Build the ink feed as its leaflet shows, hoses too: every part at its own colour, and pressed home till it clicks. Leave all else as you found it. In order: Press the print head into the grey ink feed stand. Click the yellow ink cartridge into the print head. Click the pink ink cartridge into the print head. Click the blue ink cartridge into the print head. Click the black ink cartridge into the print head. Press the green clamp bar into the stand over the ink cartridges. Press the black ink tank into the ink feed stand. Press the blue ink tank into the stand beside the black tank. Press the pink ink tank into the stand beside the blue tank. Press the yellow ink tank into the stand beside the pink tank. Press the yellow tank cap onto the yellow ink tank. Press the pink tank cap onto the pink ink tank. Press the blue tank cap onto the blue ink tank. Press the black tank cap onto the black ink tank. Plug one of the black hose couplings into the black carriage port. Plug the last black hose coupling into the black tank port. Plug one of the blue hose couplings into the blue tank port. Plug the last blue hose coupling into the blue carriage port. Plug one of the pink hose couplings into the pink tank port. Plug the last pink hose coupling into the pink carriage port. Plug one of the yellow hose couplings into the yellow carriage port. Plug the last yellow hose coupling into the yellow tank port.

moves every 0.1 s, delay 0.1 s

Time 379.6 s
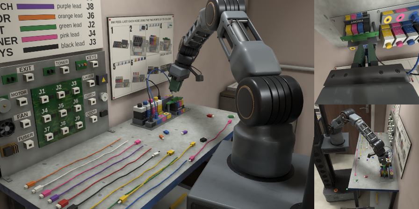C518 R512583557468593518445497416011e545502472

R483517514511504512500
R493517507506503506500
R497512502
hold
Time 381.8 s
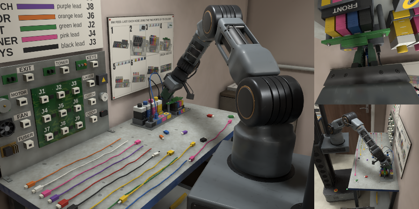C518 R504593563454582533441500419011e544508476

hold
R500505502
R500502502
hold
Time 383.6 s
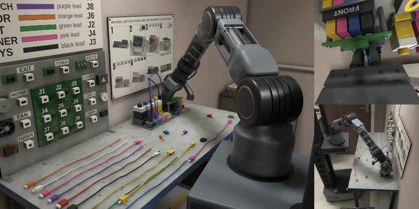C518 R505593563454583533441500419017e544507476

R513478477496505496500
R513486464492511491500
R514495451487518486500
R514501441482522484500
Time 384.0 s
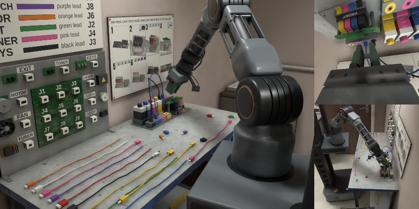C518 R511584553462587532435500424017e546495467

R513505438479524483500
R511508436477525484500
R509510435476525486500
R508510435474526488500
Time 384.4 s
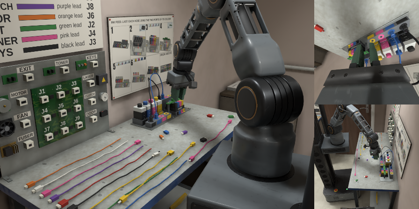C518 R516585528491599513413499451017e543486456

R507508436473526491500
R505507435473525494500
R504507433472525496500
R504507434471526499500
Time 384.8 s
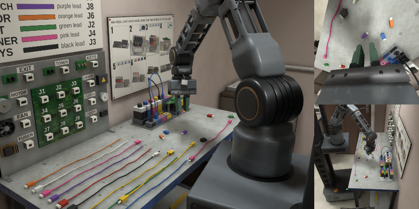C518 R519589501502597477401499486017e542484453

R505508436471526501500
R505509437472526504500
R504510437473525507500
R502512442475524509500
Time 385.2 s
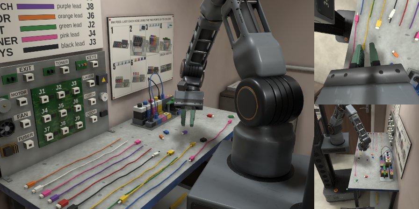C518 R521592474486581443403499523017e544484453

R500514450479521509500
R499517465486514506500
R499519479492508504500
R499513491
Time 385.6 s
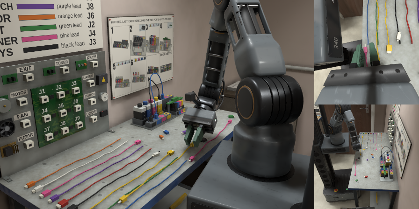C518 R521598453459559430414500550017e548489460

R500506496
hold
hold
hold
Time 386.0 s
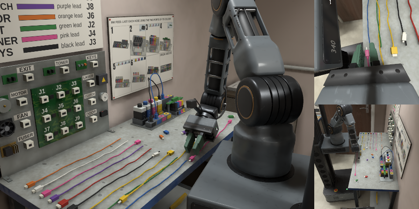C518 R521601450456556430415499553017e548492464

hold
R501509499500500500505
R501517499
R501514499
hold
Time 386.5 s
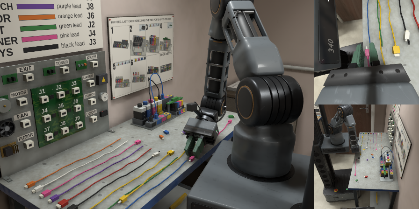C518 R521605450456556430415500553017e547495466

hold
hold
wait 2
R501501499500499500479
hold
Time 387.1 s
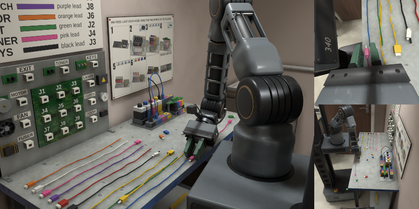C518 R521606450456556430415499553021e547495467

hold
R500501499500500499500
hold
R499501500
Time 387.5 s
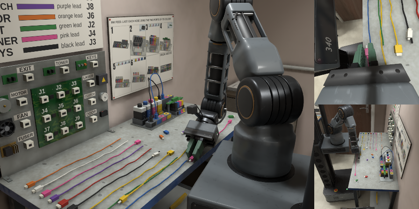C518 R522606450457556429415500552011e547495467

hold
hold
R501494501
R503482504
R505470508502500499500
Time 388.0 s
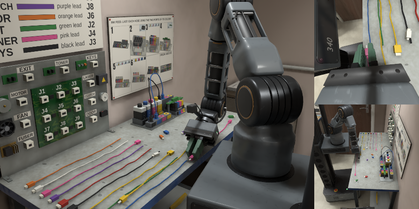C518 R522604450457556429415500552011e547495466

R506465511506501497500
R505464514510502497500
R503463518513502498500
R500466523518502500500
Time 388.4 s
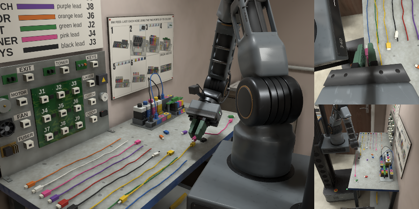C518 R524589456457565437416497554011e551483453

R497469528524503502500
R495472533529502505500
R493478535532501506500
R491485537533499507500
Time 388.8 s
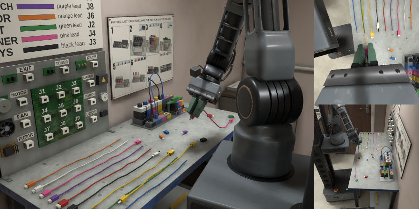C518 R523577468453581465418474551011e555473432

R489491538536497506500
R489495537536495505500
R488498535535493503500
R488501533532490501500
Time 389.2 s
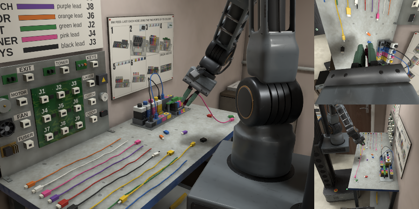C518 R518573484447584506419447525011e557471422

R487503531530488499500
R488504530528487498500
R489504529526485496500
R489504528523484494500
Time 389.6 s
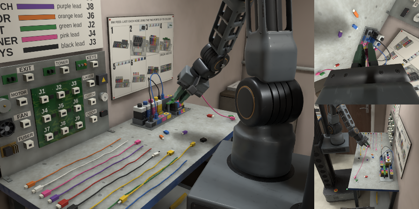C518 R513574497445578531417446487011e555472426

R490504527521483493500
R490505527519483492500
R491506530517482491500
R491508531515481490500
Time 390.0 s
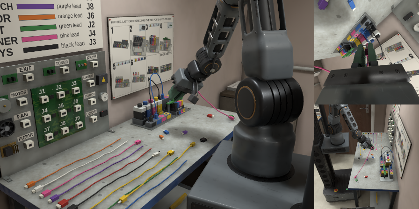C518 R509576509444573539420464453011e552474435

R491509532513481489500
R491513531510483488500
R490519530507484487500
R491526526505487487500
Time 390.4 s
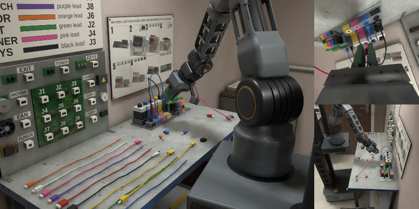C518 R505581522446576537432487428011e549480447

R491532521503490488500
R493533513502494491500
R496530506501497495500
R499522501500499498500
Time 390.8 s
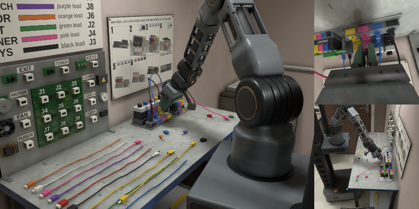C518 R502594530454582533441499419011e543488458

R501512500
R501504500
hold
hold
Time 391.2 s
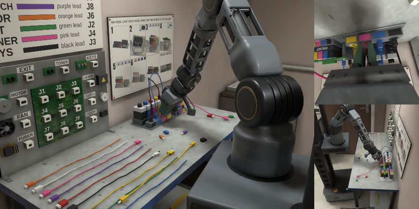C518 R502598530454583533441500419011e542492462

hold
hold
hold
hold
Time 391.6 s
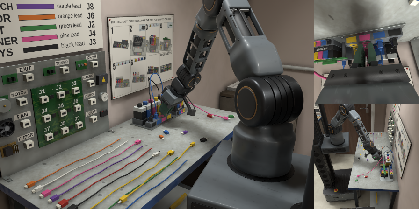C518 R502598530454583533441500419011e542492462

hold
hold
hold
hold
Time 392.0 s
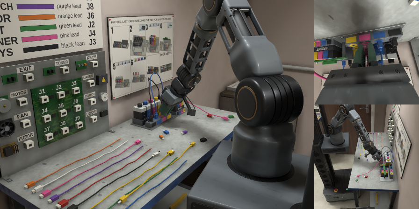C518 R502598530454583533441500419011e542492462

R500502500
R500504500
R500506500
R500508500
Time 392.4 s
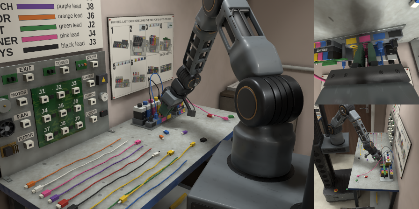C518 R502599530455583533441500419011e542492462

R501511500
R501514500
R501513500
R500508500
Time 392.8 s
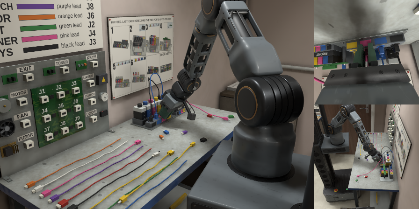C518 R502602530453582534441500419011e541494464

R501504499
R501501499
R501500499
hold
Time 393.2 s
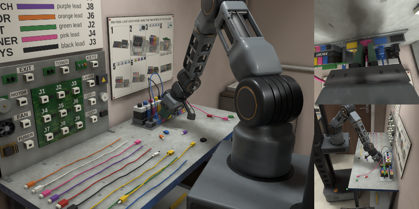C518 R502602530454582533441500419011e541494464

hold
hold
hold
hold
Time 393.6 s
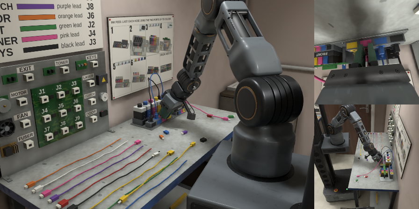C518 R502602530454583533441500419011e541494464

hold
hold
hold
hold
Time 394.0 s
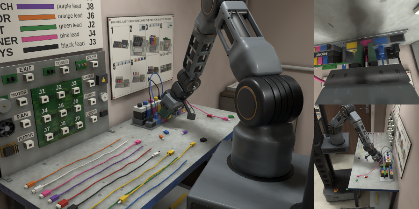C518 R502602530454583533441500419011e541494464

R501500499500500499514
R501500499500500499511
hold
hold
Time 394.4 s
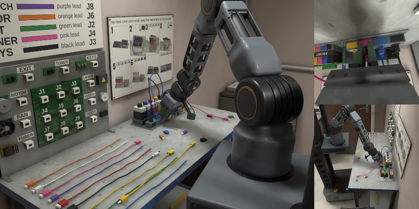C518 R502602530455583533441500419011e541494464

hold
hold
hold
hold
R506490496
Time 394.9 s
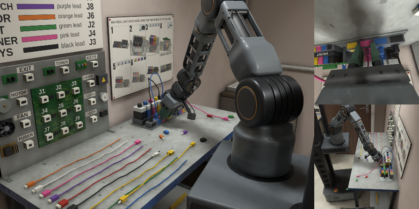C518 R502602530455583533441500419022e541494464

R513480492
R522480489497500497500
R529486488494499493500
R535492489492497489500
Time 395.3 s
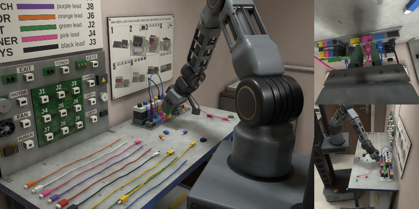C518 R508596527456584532441500419022e545489459

R540494489490497486500
R544496490489497483500
R549498493486496479500
R554501496484495474500
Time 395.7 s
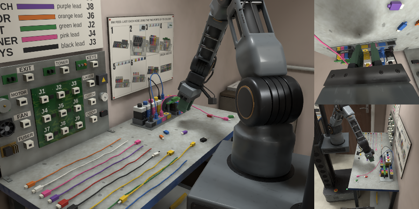C518 R523593522472594519445500417022e550485455

R551501499484495473500
R541500502487496476500
R532500504489496480500
R527500504491497483500
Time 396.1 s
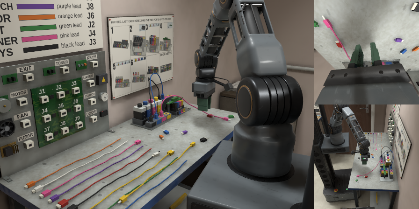C518 R544593521505600497451500413022e551488459

R529501506490496479500
R536501510487495472500
R538503517485494467500
R536505523484493464500
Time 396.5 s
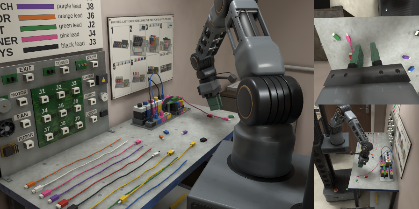C518 R557593524536592482456500410022e550495467

R527510521487494469500
R515517515492496480500
R507516507496498490500
R502511503499499496500
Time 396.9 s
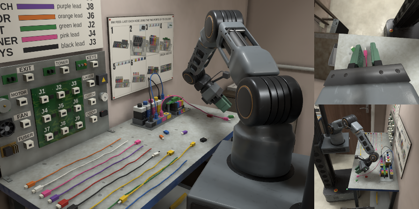C518 R568597532570565472463500407022e546513479

hold
hold
hold
R499506501500500500505
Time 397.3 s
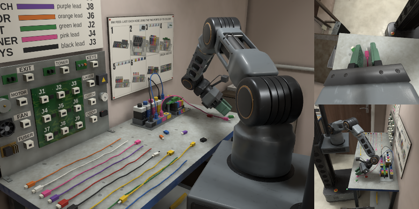C518 R569599533573562472464500407022e545517481

R498512502500501500500
R498515503
R499513503500501500500
R500509501
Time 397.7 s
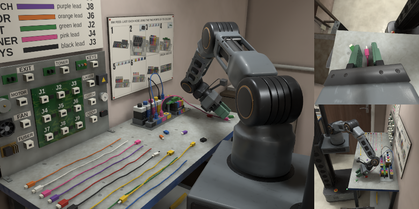C518 R568604534573562471463500407027e545520482

hold
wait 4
R500500500500500500473
hold
hold
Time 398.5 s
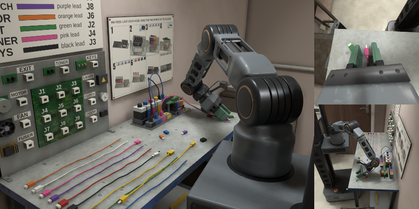C518 R568606534572562471462500407027e545522483

hold
hold
hold
R500492500
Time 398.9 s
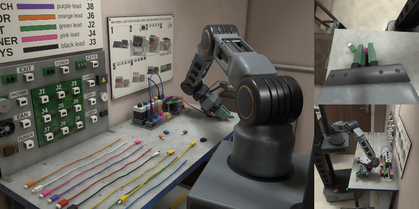C518 R568606534572562471462500407011e545522483

R500479500
R496464503501501503500
R488454508503502508500
R477455515506503516500
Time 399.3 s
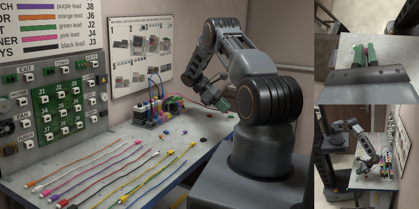C518 R567595535570565471462500408011e545517481

R464465520510504524500
R454478525514505530500
R447490529517506534500
R444499531518507536500
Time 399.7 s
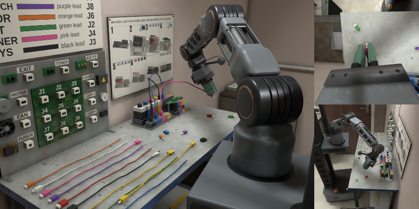C518 R551582544541589480456500410011e546508476

R441503533519507537500
R441503534521507536500
R443502534522507536500
R448502531521506533500
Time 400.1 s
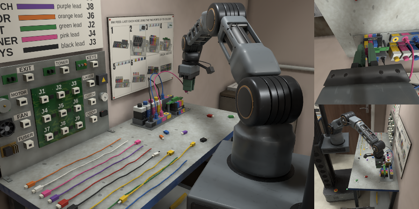C518 R527583558490599506448500415011e547506476

R453504528519505529500
R465510520514504521500
R481517512509503513500
R492517505505502506500
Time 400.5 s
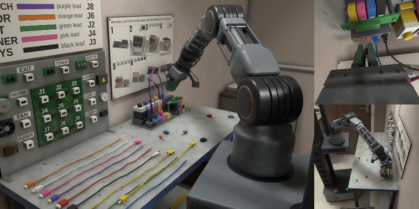C518 R509585568457585530442500418011e546508476

R499511502502501502500
R500506500
hold
R500501499
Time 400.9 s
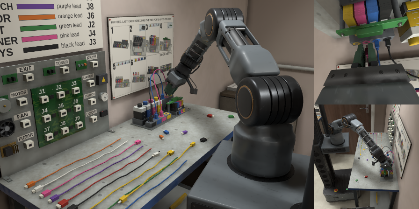C518 R509589569455583533441500419011e546510478

hold
hold
R500503501
R499506501500500501500
R499508500
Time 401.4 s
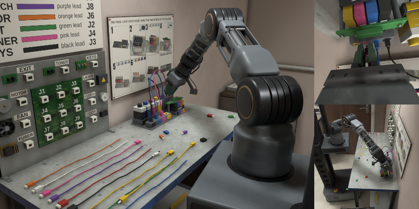C518 R509590569455583533441500419011e546510478

R499508500
R499511499
R499514500
R499513500
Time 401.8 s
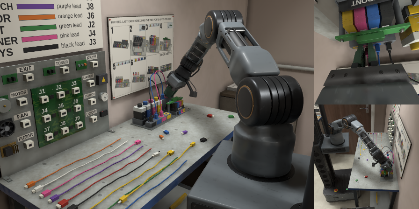C518 R508592569454582534441500419011e546512479

hold
R500505499
R500502499
R500501499
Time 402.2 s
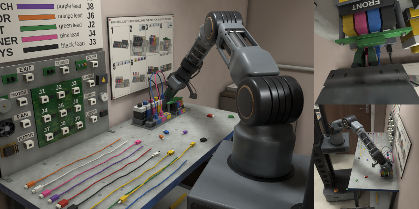C518 R508593569454582534441500419011e546512479

hold
hold
R500501499500500500515
R500501499500500500506
